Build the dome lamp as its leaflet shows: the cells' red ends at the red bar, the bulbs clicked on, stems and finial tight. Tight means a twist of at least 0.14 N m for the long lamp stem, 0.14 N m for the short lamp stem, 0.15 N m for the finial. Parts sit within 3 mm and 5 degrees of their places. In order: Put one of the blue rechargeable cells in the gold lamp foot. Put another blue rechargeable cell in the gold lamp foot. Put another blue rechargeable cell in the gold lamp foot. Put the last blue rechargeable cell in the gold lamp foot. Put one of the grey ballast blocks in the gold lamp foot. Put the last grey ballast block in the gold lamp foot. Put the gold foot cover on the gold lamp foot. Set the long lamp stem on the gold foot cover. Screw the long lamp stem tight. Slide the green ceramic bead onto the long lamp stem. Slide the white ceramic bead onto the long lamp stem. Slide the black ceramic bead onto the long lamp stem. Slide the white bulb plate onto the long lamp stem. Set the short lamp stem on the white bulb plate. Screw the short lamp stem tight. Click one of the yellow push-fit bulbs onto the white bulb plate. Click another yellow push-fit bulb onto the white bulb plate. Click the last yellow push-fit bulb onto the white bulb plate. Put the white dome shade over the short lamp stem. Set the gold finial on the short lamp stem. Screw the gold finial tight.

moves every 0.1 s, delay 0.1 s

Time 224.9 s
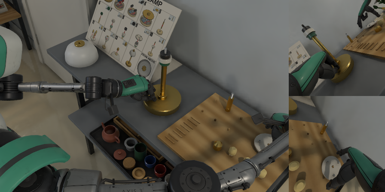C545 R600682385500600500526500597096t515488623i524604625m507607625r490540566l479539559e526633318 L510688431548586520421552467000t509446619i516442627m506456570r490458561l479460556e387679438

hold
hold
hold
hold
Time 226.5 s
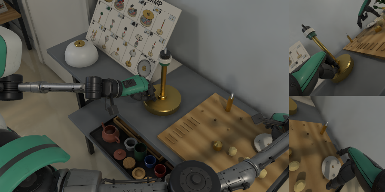C545 R600682385500600500526500597096t515488623i524604625m507607625r490540566l479539559e526633318 L510688431548586520421552467000t509446619i516442627m506456570r490458561l479460556e387679438

R503508502
R503511502
R502513502499500500500
R502511503
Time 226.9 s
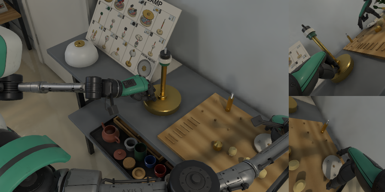C545 R600685385500600500526500597096t515488623i524604625m507607625r490540566l479539559e526634319 L510688431548586520421552467000t509446619i516442627m506456570r490458561l479460556e387679438

R502508503
R502506502
hold
hold
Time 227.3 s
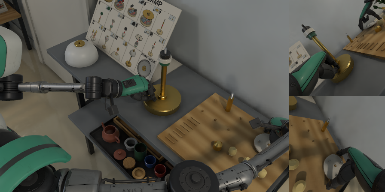C545 R600687385500600500526500597096t515488623i524604625m507607625r490540566l479539559e526635320 L510688431548586520421552467000t509446619i516442627m506456570r490458561l479460556e387679438

hold
hold
hold
R501502501e501496498
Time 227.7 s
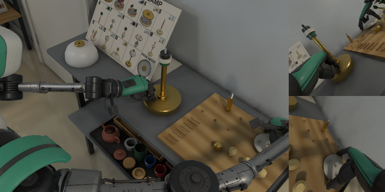C545 R600687385500600500526500597096t515488623i524604625m507607625r490540566l479539559e526635320 L510688431548586520421552467000t509446619i516442627m506456570r490458561l479460556e387679438

hold
hold
hold
hold
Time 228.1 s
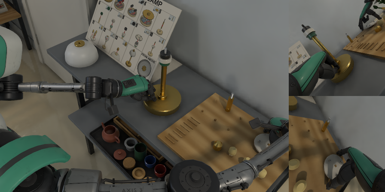C545 R600687385500600500526500597096t515488623i524604625m507607625r490540566l479539559e526634319 L510688431548586520421552467000t509446619i516442627m506456570r490458561l479460556e387679438

hold
hold
hold
hold
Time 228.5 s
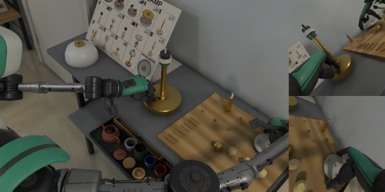C545 R600687385500600500526500597096t515488623i524604625m507607625r490540566l479539559e526634319 L510688431548586520421552467000t509446619i516442627m506456570r490458561l479460556e387679438

hold
hold
hold
hold
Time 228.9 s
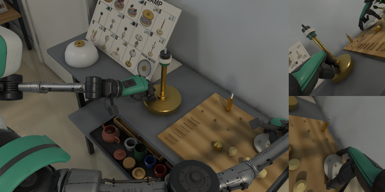C545 R600687385500600500526500597096t515488623i524604625m507607625r490540566l479539559e526634319 L510688431548586520421552467000t509446619i516442627m506456570r490458561l479460556e387679438

hold
hold
hold
hold
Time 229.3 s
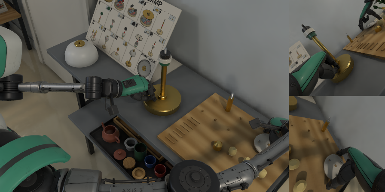C545 R600687385500600500526500597096t515488623i524604625m507607625r490540566l479539559e526634319 L510688431548586520421552467000t509446619i516442627m506456570r490458561l479460556e387679438

hold
hold
hold
hold
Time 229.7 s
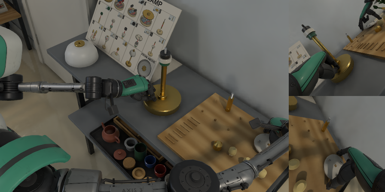C545 R600687385500600500526500597096t515488623i524604625m507607625r490540566l479539559e526634319 L510688431548586520421552467000t509446619i516442627m506456570r490458561l479460556e387679438

hold
hold
hold
hold
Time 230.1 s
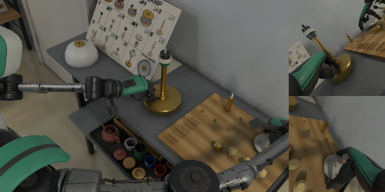C545 R600687385500600500526500597096t515488623i524604625m507607625r490540566l479539559e526634319 L510688431548586520421552467000t509446619i516442627m506456570r490458561l479460556e387679438

hold
hold
hold
hold
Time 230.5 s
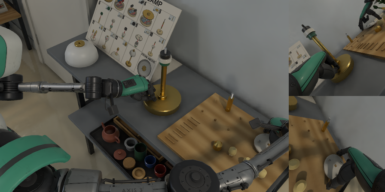C545 R600687385500600500526500597096t515488623i524604625m507607625r490540566l479539559e526634319 L510688431548586520421552467000t509446619i516442627m506456570r490458561l479460556e387679438

hold
hold
hold
hold
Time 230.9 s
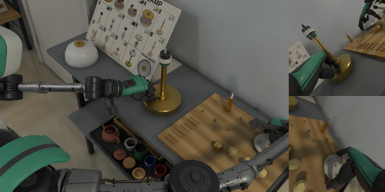C545 R600687385500600500526500597096t515488623i524604625m507607625r490540566l479539559e526634319 L510688431548586520421552467000t509446619i516442627m506456570r490458561l479460556e387679438

hold
hold
hold
hold
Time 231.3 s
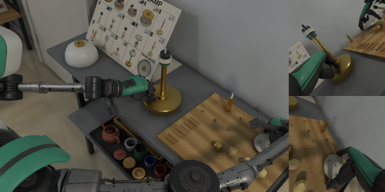C545 R600687385500600500526500597096t515488623i524604625m507607625r490540566l479539559e526634319 L510688431548586520421552467000t509446619i516442627m506456570r490458561l479460556e387679438

hold
hold
hold
hold
